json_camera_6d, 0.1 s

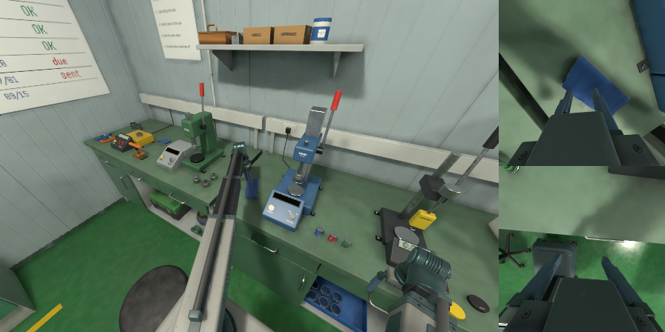R 478 456 587, 0 81 59, 87 29 -40, 80. L -2 94 1072, 22 84 51, 61 29 -74, 37. Camera 751, 0 -81 -59
{"right": {"position": [0.478, 0.456, 0.587], "rotation": [0.493, -0.513, 0.703, 0.870, 0.290, -0.398], "gripper": 0.080}, "left": {"position": [-0.002, 0.094, 1.072], "rotation": [0.766, -0.466, 0.442, 0.605, 0.292, -0.741], "gripper": 0.037}}

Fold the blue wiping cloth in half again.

{"right": {"position": [0.478, 0.456, 0.587], "rotation": [0.493, -0.514, 0.702, 0.870, 0.291, -0.398], "gripper": 0.080}, "left": {"position": [0.008, 0.090, 1.082], "rotation": [0.905, -0.317, 0.283, 0.401, 0.416, -0.816], "gripper": 0.037}}
